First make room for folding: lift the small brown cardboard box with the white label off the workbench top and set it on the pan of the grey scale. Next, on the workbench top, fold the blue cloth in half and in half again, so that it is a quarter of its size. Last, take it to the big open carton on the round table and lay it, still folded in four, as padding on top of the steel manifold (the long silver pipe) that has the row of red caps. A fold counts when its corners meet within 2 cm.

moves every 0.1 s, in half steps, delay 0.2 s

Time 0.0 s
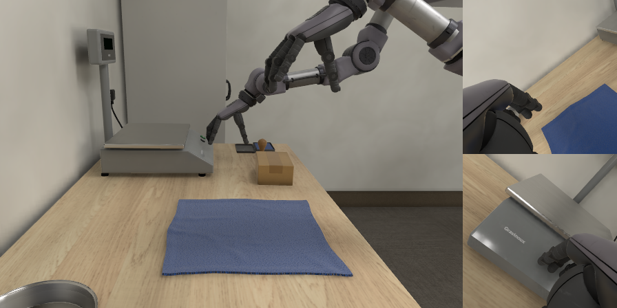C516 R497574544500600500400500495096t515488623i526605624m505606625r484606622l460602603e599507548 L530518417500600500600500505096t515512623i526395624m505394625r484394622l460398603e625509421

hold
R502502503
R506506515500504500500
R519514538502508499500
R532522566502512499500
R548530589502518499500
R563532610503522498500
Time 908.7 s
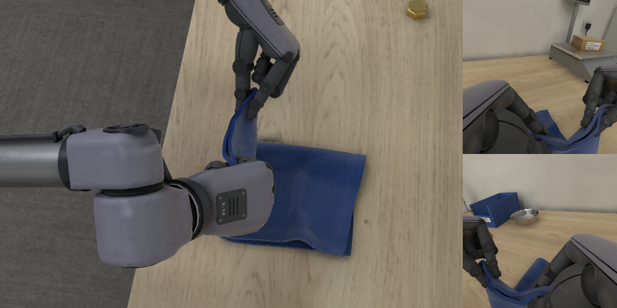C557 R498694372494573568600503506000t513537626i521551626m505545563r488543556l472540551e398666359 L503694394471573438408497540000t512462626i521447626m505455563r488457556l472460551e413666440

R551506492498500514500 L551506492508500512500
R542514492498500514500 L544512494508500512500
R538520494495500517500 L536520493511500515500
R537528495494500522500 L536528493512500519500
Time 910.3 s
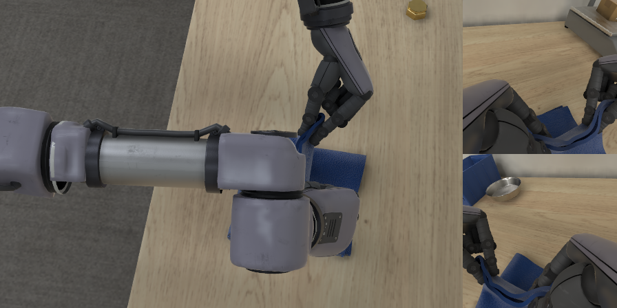C557 R518703368473572564595532504000t512537626i521551626m505545563r488543556l472540551e429647351 L522702390452572449413468537000t512462626i521447626m505455563r488457556l472460551e445646436

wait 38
R508510500503498494500 L508508500498500496500
R517518499504498490500 L516518501495500490500
R521522498502500486500 L520522502492500488500
R518520498502500486500 L518520501492500488500
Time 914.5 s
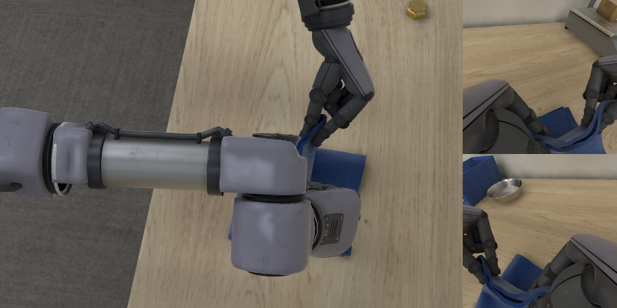C557 R519704368474572565595530506000t512537626i521551626m505545563r488543556l472540551e430646351 L523703390453572449412470538000t511462626i521447626m505455563r488457556l472460551e445646436

R510516498 L513514501
hold
hold
hold
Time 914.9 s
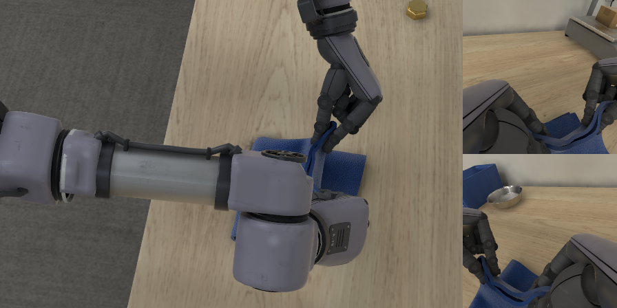C557 R522707368479572566597523506000t513537626i521551626m505545563r488543556l472540551e432644348 L526707390458573446411477539000t512462626i521447626m505455563r488457556l472460551e448644438

hold
R499500501 L497500500 B501500500
R493500502 L492500500 B503500500
R489500503 L489500501 B505500500
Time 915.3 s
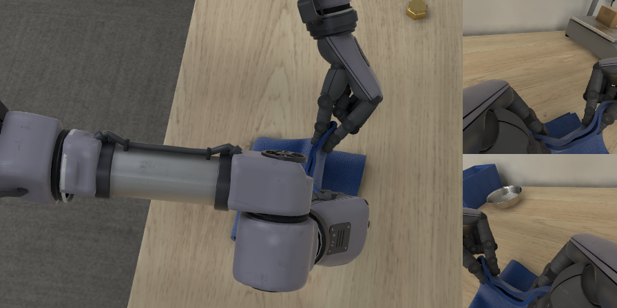C557 R522707368479572566597523506000t513537626i521551626m505545563r488543556l472540551e432644348 L526707390458573446411477539000t512462626i521447626m505455563r488457556l472460551e448644438

R485500502 L485500502 B507500500
R483500504 L482498502 B509500500
R478500504 L478500504 B512500500
R475500504 L475500504 B514500500
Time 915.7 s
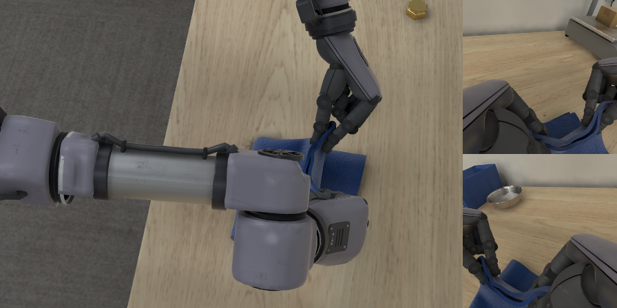C557 R522707368479573566597523506000t513537626i521551626m505545563r488543556l472540551e431647349 L526707390458573446411477538000t512462626i521447626m505455563r488457556l472460551e447647437

R472500504 L472500504 B515500500
R469500504 L469500504 B515500500
R468500506 L468502506 B516500500
R468500506 L468500506 B517500500
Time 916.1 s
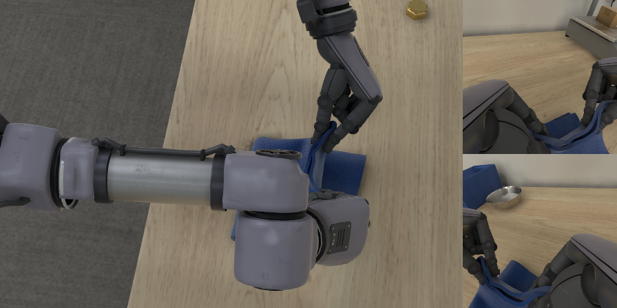C557 R522707368479573565597523506000t513537626i521551626m505545563r488543556l472540551e430652350 L526707390458573446411477538000t512462626i521447626m505455563r488457556l472460551e446653437

R468500506 L468500506 B517500500
R468500506 L468500506 B516500500
R468502506 L468502506500500500500 B516500500
R471500506 L471500506 B515500501
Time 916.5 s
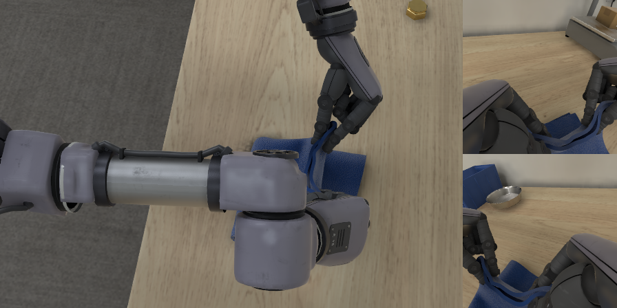C557 R522707368479573565597523506000t513537626i521551626m505545563r488543556l472540551e430657352 L526707390458573446411477538000t512462626i521447626m505455563r488457556l472460551e445658436

R473500506 L472500504 B514500501
R475500504 L475500504 B513500500
R476502503500500500500 L478500504 B512500500
R483500501 L485498502 B509500500
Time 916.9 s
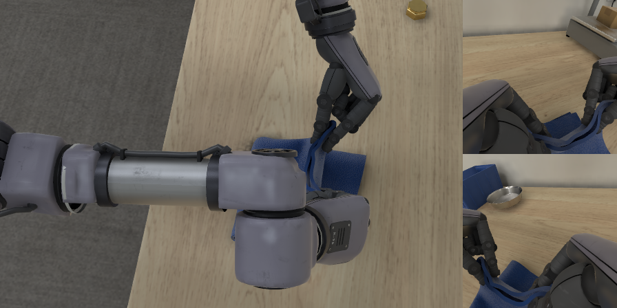C557 R522707368479573566597523506000t513537626i521551626m505545563r488543556l472540551e430661353 L526707391459573446410478538000t512462626i521447626m505455563r488457556l472460551e444662435

R486500504 L485500502 B507500500
R489500503 L487502502 B505500500
hold
R499500501
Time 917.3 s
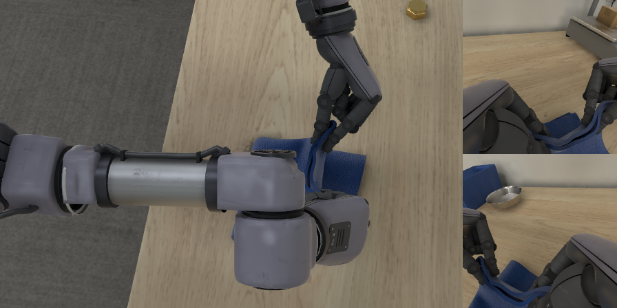C557 R522707368479573566597523506000t513537626i521551626m505545563r488543556l472540551e430663354 L526707390458573446410477538000t512462626i521447626m505455563r488457556l472460551e444663434

hold
hold
hold
R507506498498500509500 L507506498503500508500
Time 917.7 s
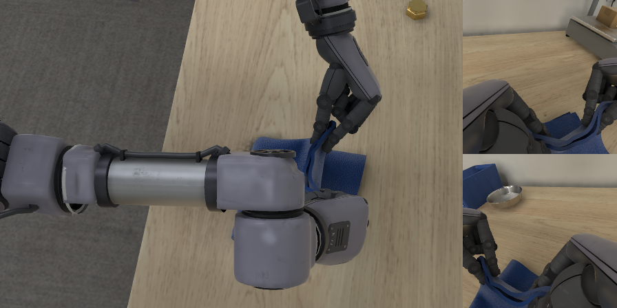C557 R522708368479573566597523506000t513537626i521551626m505545563r488543556l472540551e430663354 L526707390458573446410477538000t512462626i521447626m505455563r488457556l472460551e444664434

R514516496497502519500 L514516496509500517500
R527528497496502526500 L525526496514500523500
R530536497494500527500 L528536496514502526500
R527538497493500529500 L527540497515500525500
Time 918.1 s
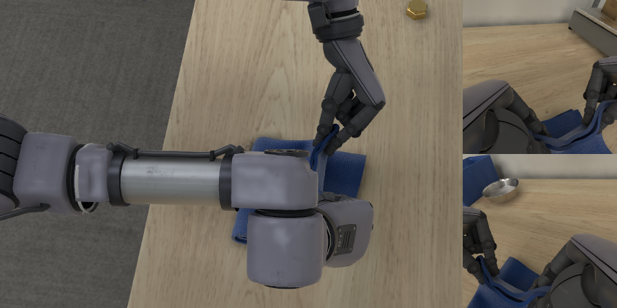C557 R523710368474571565595531505000t512537626i521551626m505545563r488543556l472540551e433662353 L528709390453572449412469537000t512462626i521447626m505455563r488457556l472460551e447662434

R523536499494500527500 L524534497514500523500
R517532499495500523500 L518530498512500519500
R511524499495500517500 L513522501509500514500
R506514500 L504514501507500507500
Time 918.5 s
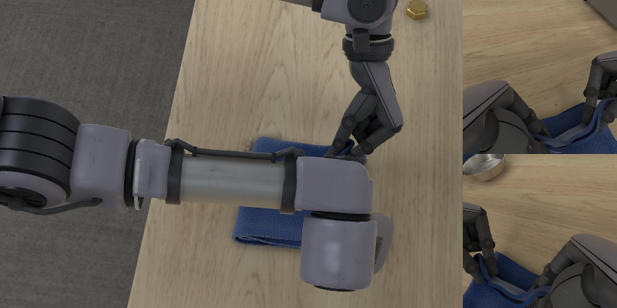C557 R528717368459567563587549504000t512537626i521551626m505545563r488543556l472540551e448652350 L532717390440566455420450534000t511462626i521447626m505455563r488457556l472460551e463652432

hold
hold
L500502500500500500500
hold
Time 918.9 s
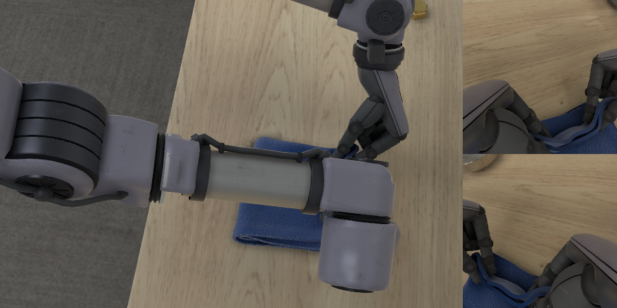C557 R529720368456565562584554503000t512537626i521551626m505545563r488543556l472540551e455645348 L533719390437565458422446532000t511462626i521447626m505455563r488457556l472460551e470645431

L501500501
hold
hold
R499500499500500497500t504516495i499489496m500500501r500500501l500500501 L500504503498500496500t505484495i499513495m500501501r500501501
R498502496501498493500t503502498i500503500m500499505r500498504l500499504 L499506504495500493500t504498498i500500499m500501505r500502504l500501503
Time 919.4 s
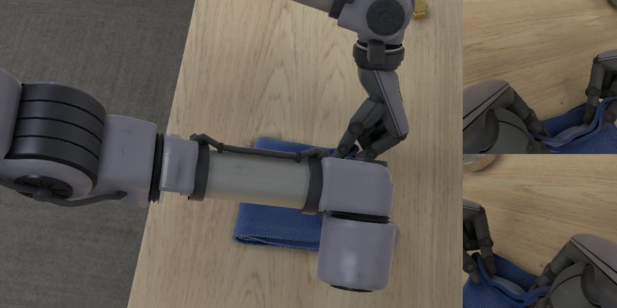C557 R529720368456565562584554503000t512537626i521551626m505545563r488543556l472540551e455645348 L533719390437565458422446532000t511462626i521447626m505455563r488457556l472460551e470645431

R500504497502498491500t503488499i502518501m500500506r500497507l501498506 L500506503494500489500t504513499i502484501m500500507r500501505l500501504
R504502498502500489500t503483499i502520500m500498508r500499506l500499506 L504504501492500488500t504519499i502479500m500501509r500502507l501503506
R508500500502500486500t502482499i502524498m500499507r500499506l500499504 L510500498492500488500t502520498i502479498m500501507r500502507l500502506
R507502501503500484500t500490499i501512498r500500504l500499503 L507502498492500488500t500510499i501490499r500501505
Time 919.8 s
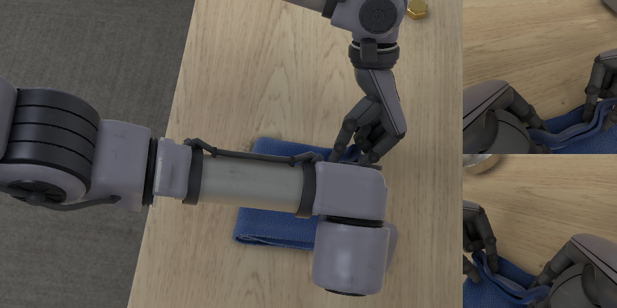C557 R529720367459567562587550504005t514532625i521559627m505544568r489540561l473538556e453647348 L534720390441567456419451533005t514467625i522440627m505456569r488458560l473461554e468648432

R507502498503500484500t500497500i500504500 L508502497492500488500i500498499
R507500498502502486500 L506500497492500488500t500499500
R508502500502500489500 L507500498494498489500
R509500502502500489500i500499500 L507502498495498490500
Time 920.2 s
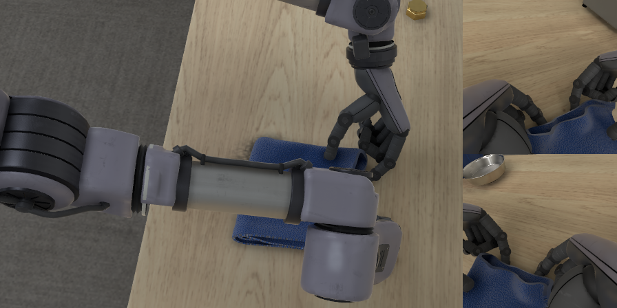C557 R531720367466570563591540505026t515518624i523575626m505543574r489540566l473537559e450650348 L536720390447570452416460536025t515482624i523426625m505457574r489460566l473463559e466650433

R510500501502500491500 L510502495495500493500
R508500500503500494500 L508500497497500494500t500497500i500502500
R508500500501500496500 L508500497497500494500t500493499i499506499m500500498r500500498l500499498
R508498500501500496500 L508498497t500489498i499510498m500500497r500500497l500500497
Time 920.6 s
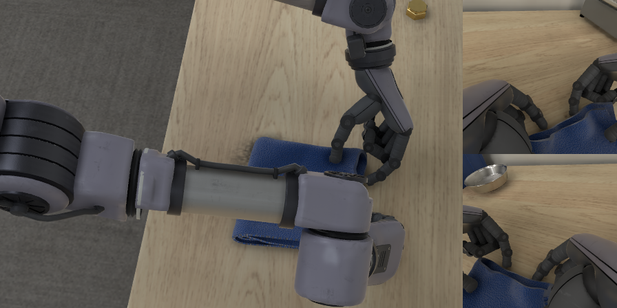C557 R533720367471571564594534505025t515519625i523574626m505543574r489540566l473537559e449651348 L537721389451571450413467537024t515481624i523426625m505457574r489460566l473463559e464651434

R507492501500500494500 L507492498498500496500t500503501i500498501m500500501r500500501l500500501
R504482498500500494500 L506482500497500494500t500506501m500500502r500500502l500500502
R499470501501500490500 L497468500494500492500
R493456502503500484500 L493456502491500486500t500503500i500498500
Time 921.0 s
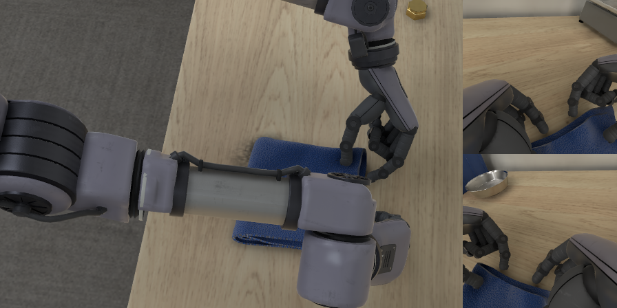C557 R535719367473572564595530505025t515519625i523574626m505543574r489540566l473537559e450651347 L539719388454572448412470537017t515476624i522431625m505457573r489460565l473463558e465651434

R485440502505500477500 L485440502488500481500
R476434503506500473500 L476434503486500477500
R468434503507500471500 L466434504485500475500
R463444505507500474500 L463444505485500475500
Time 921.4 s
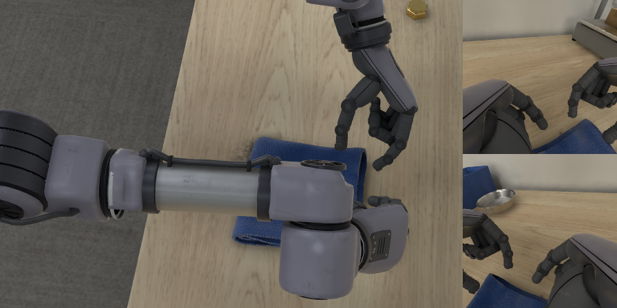C557 R533709367483574565598518506025t515519625i523574626m505543574r489540566l473537559e441657350 L538709389462573444410482539023t515480624i523427626m505457574r489460566l473462560e457657435

R476466503505500483500 L475466504
L490486502494502495500
R501498499
hold
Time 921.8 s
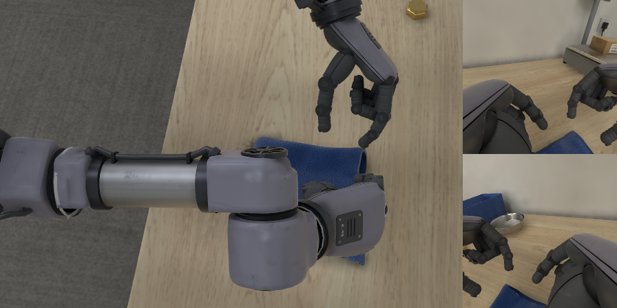C557 R528700368494573568600502506025t515519625i523574626m505543574r489540566l473537559e428664353 L532700389472573438408498539024t515480624i523427626m505457574r489460566l473462560e443664437

R494502500501500499500 L499502499499500499500
R482510505502504489500 L503510494494502492500
R468520509503508479500 L507518490489506482500
R455526511504510471500 L505524488486510477500
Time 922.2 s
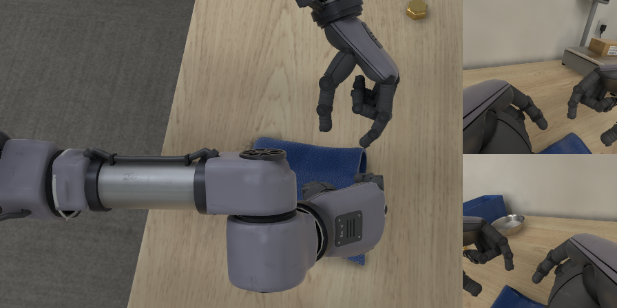C557 R528700368495573568600501506025t515519625i523574626m505543574r489540566l473537559e428664353 L533700389472573437408499540024t515480624i523427626m505457574r489460566l473462560e443664438

R455526511506510470500 L505526488485510475500
R458526511504508471500 L508528488483510477500
R460534512504508471500 L508536488483510477500
R466552507503508479500 L505552491488506481500
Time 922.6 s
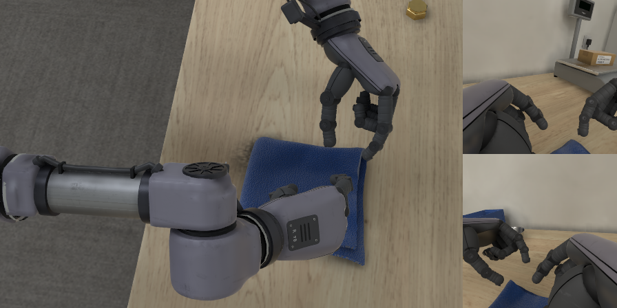C557 R520705370514570570598482499025t515519625i523574626m505543574r489540566l473537559e414669356 L534705386479570432413518546024t515481624i523427626m505457574r489460566l473462560e444665440

R478568504504506487500 L503566494492504488500
R492558500 L503554497
R500534500500500497500 L503530500
R500518500 L501518501499500499500
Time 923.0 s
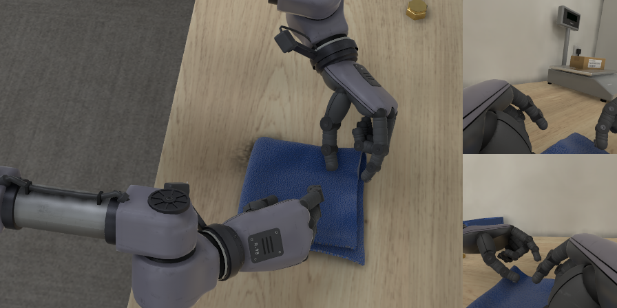C557 R515716372526566570595469494025t515519625i523574626m505543574r489540566l473537559e403671356 L535716384483566427418531548024t515481624i523427626m505457574r489460566l473462560e450663443

R499512499500500500500 L499516501
R500510500 L500510500500500500500
R500506500 L500506500
L499504499
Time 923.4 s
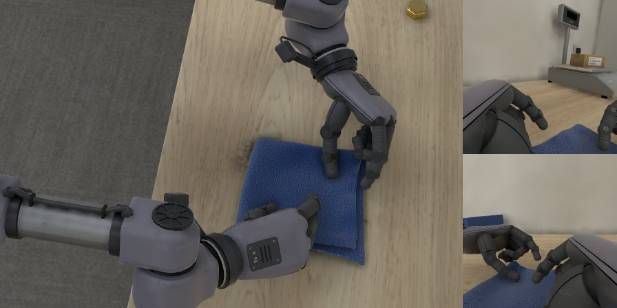C557 R515719372527566570595468494024t515519625i523574626m505543574r489540566l473537559e404671354 L535720385484566427418532547023t515480624i523427626m505457574r489460566l473462560e453661444

hold
R500502500
hold
Rt498499499 Lt499501500
R503502497 L493500505500498500500
R507502493499496499500 L486500512501494499500
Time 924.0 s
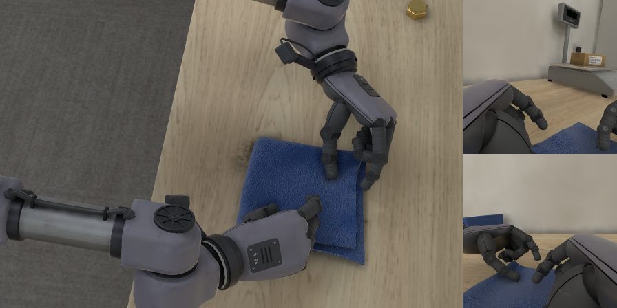C557 R515720371527566570595468494024t516520625i523574626m505543574r489540566l473537559e404671354 L535720385483566427418532548023t516480624i523427626m505457574r489460566l473462560e454661444

R509500487499494499500 L481502515501492499500t499502501
R509500487500494500500 L481502515500494500500
R511500488500494500500 L482502514499494501500
R511500491500494500500t497499501 L479502514500494500500t498503500
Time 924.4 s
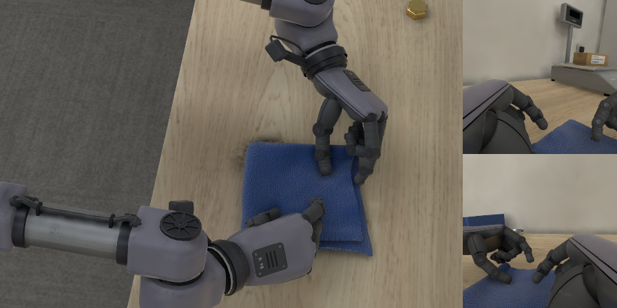C557 R516720370525566571595468497024t516519624i523574626m505543574r489540566l473537559e406671352 L533720387487567427416532545023t515480624i523427626m505457574r489460566l473462560e448664445

R511500494500494500500 L478502512500494500500
R512500492500494500500 L476500511499494499500
R514500494499494499500 L478500510499494499500
R513502495499494499500t498500500 L478502507500494500500
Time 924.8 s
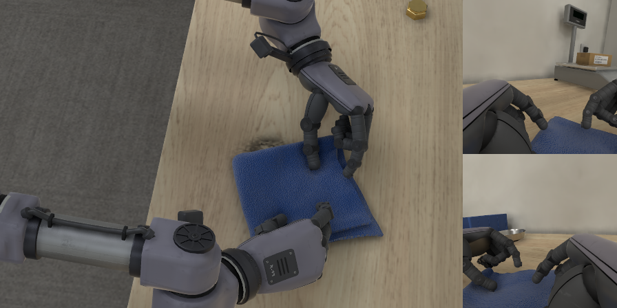C557 R518720368522566572595468501025t515519625i523574626m505543574r489540566l473537559e410670348 L529720390489567426414532541023t515480625i523427626m505457574r489460566l473462560e441667446

R513502498500494500500 L476502505500494500500t499503500
R514502499500494500500 L478502504500494500500t499504500
R516500501500492500500 L476502503500494500500
R514500502 L476500503500494500500
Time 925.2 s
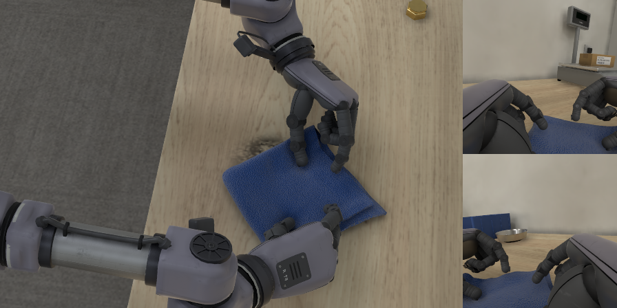C557 R521720367519566572595468505025t515519625i523574626m505543574r489540566l473537559e414669346 L525720391493567426413532537023t515480624i523427626m505457574r489460566l473462560e434669447

R514500502500494500500t498501499 L476500503500494500500
R513502506500494497500 L475502501499494501500t500503500
R514500505500494497500 L477502498500494500500
R513500506500494500500t498500500 L477500495500494500500
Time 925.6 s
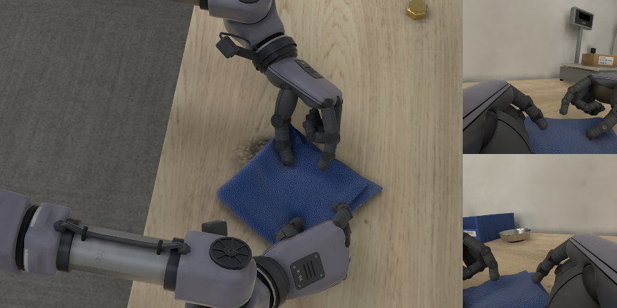C557 R524720368515566573594468509024t515519624i523574626m505543574r489540566l473537559e420668344 L520720392496567426411532533024t514481624i523427626m505457574r489460566l473462560e426671447

R512500508500494500500 L477500495500494500500
R513500509500494500500 L477502495500494500500
R511502512500494500500 L480500492499494499500
R512500514500494500500 L480502492500494500500
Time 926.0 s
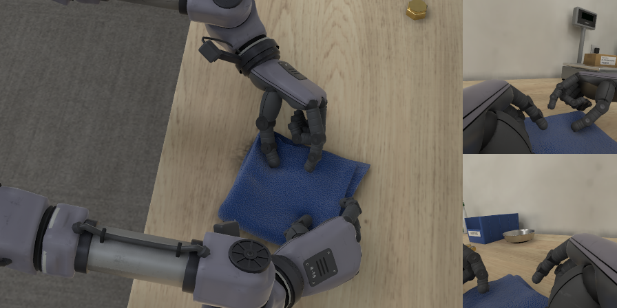C557 R526720369512566574594468513024t515519624i523574626m505543574r489540566l473537559e425666343 L516720391499567426410532529024t515481624i523427626m505457574r489460566l473462560e419671445

R506502508500496500500 L488500495500496500500
hold
Rt499501500
hold
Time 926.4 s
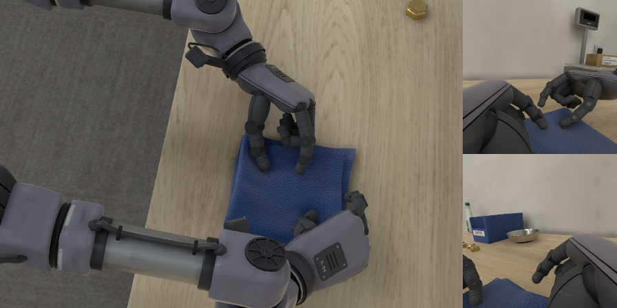C557 R528720371510566574593468516024t514519624i523574626m505543574r489540566l473537559e429664343 L513720390502567425409532526024t515481624i523427626m505457574r489460566l473462560e414671443

R500500500
R500490500 L499492499t499502501
R500478500499500499500 L500480500
R494466497499502499500 L503466503500502500500
R485458492500504500500t501500500 L513458506500506500500t501500500
R467466486500512500500 L534464510500512500500t501498499
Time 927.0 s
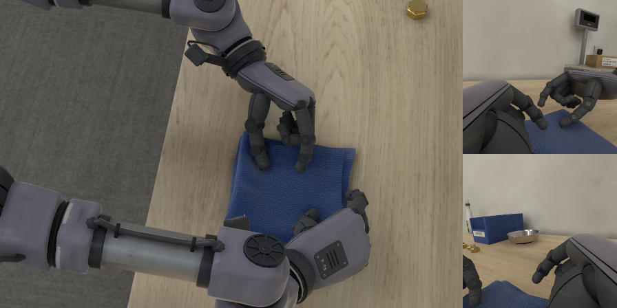C557 R528718371510566574593468516024t514520624i523574626m505543574r489540566l473537559e428665343 L513718390502567425409532526026t514482625i523427626m505457574r489460566l473462560e414671443

R448474483501518499500t501499500 L554472509499518499500
R436488493501522499500 L562486500500522500500
R438498506501522499500 L559496486500522500500
R444506520500520500500 L554504473500522500500
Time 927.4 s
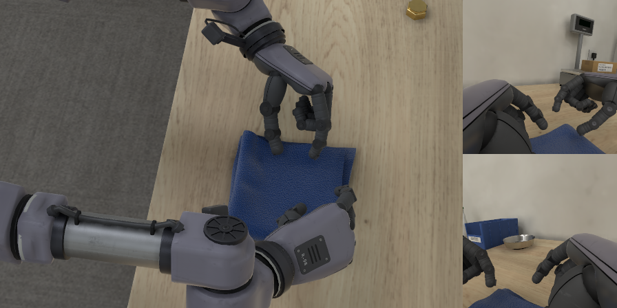C557 R522711368516567573594468509024t515520624i523574626m505543574r489540566l473537559e415669346 L519711391496566425411532533024t515481624i523427626m505457574r489460566l473462560e421671445

R456510528500518500500 L542508468500518500500
R476512521 L526512477500512500500
R488514511501504501500 L511512488
hold
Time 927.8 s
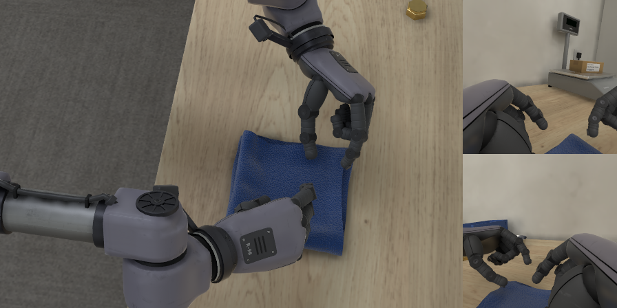C557 R511711371526567570594467496024t515519624i523574626m505543574r489540566l473537559e399671356 L529712387485566426417532546024t515481624i523427626m505457574r489460566l473462560e440667445

hold
hold
hold
R500514497500502500500 L501516499
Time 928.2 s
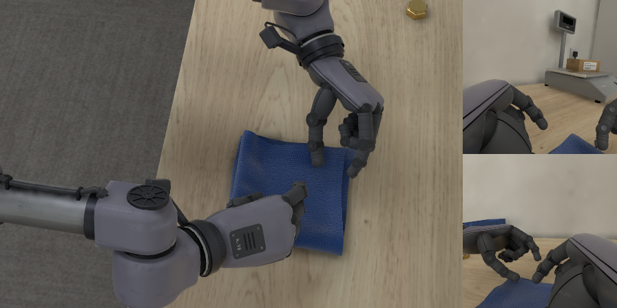C557 R510713372527566570595468494024t515519624i523574626m505543574r489540566l473537559e398671358 L530713385484566427418532548024t515481624i523427626m505457574r489460566l473462560e443666444

R500528497 L501530499
R499532499 L500530500
R500524500 L499524501
R500518500 L500518500
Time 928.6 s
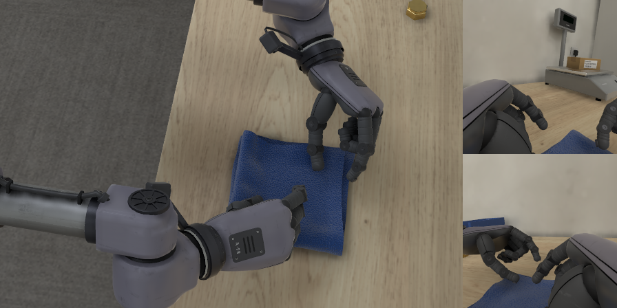C557 R510716372527567569595468493024t515519624i523574626m505543574r489540566l473537559e398671357 L530716385484566427418532547024t515481624i523427626m505457574r489460566l473462560e445665444

R500512500 L500512500
hold
R500502500 L499502501501498501500
R504502496500498500500 L495502506
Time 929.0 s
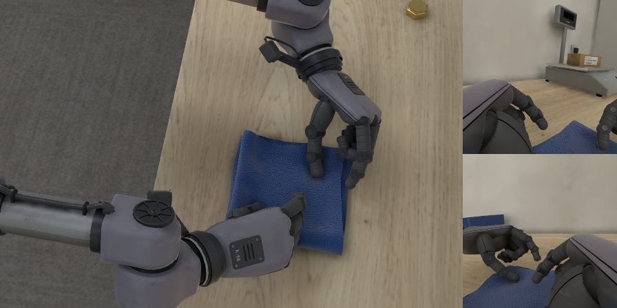C557 R510720372528566569594468493024t515519624i523574626m505543574r489540566l473537559e399671355 L530720385484566427418532547024t516481624i523427626m505457574r489460566l473462560e447664444

R507502490501496499500 L489500512500496500500t499500501
R509500487501494499500 L484502515501494499500
R508500488500494500500 L480502517500492500500
R508500491499494499500 L478502512500494500500t498502500
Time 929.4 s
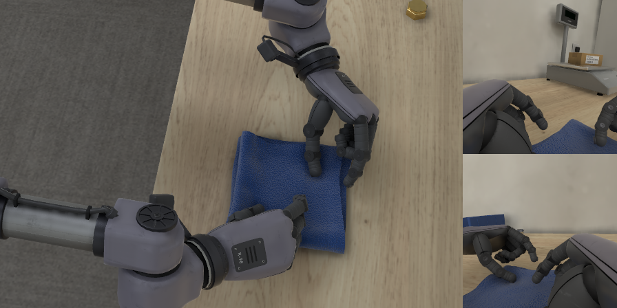C557 R511720371527566570594468494024t516519624i523574626m505543574r489540566l473537559e400671354 L530720386485566427417532546023t516480624i523427626m505457574r489460566l473462560e445665445

R508502491499492499500 L479500514500494500500
R508502491500492500500 L476500511500494500500
R510500492500494500500t498500501 L475502510500494500500t499504500
R507500495500494500500 L472502510500494500500
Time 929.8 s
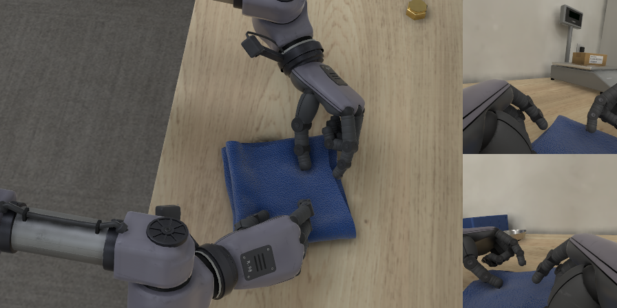C557 R512720369524566571594467499024t516519624i523574626m505543574r489540566l473537559e403671350 L526720389488567427415532542022t515479625i523427626m505457574r489460566l473462560e437668446

R508500497500494500500 L471500509500494500500
R508500497500494500500 L471500506500494500500
R508500500500494500500 L472502504499494499500t499503500
R507500501500494500500t498501499 L471502506497494500500t500503500
